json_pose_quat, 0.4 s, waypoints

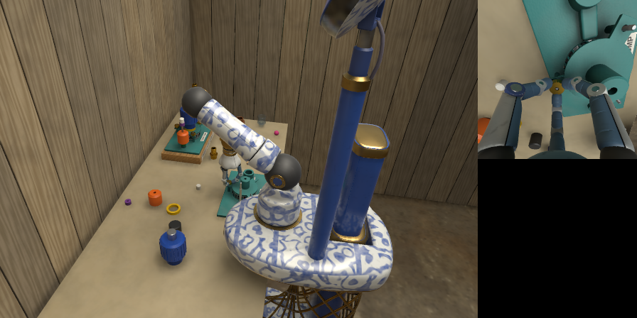R 272 -328 71, 1 0 -100, -68 73 0, 19, tips 0 -18 146, 14 9 145, -16 8 146. Base. Camera 94 875 1042, 9 -81 -57, -99 -14 3
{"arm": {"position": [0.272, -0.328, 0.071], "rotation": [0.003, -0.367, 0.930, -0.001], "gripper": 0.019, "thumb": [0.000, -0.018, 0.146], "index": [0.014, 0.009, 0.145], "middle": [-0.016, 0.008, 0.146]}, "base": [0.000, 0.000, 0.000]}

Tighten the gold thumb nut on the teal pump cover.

{"arm": {"rotation": [0.003, -0.064, 0.998, -0.002], "gripper": 0.004, "thumb": [0.000, -0.005, 0.139], "index": [-0.005, 0.000, 0.134], "middle": [0.001, -0.001, 0.135]}}
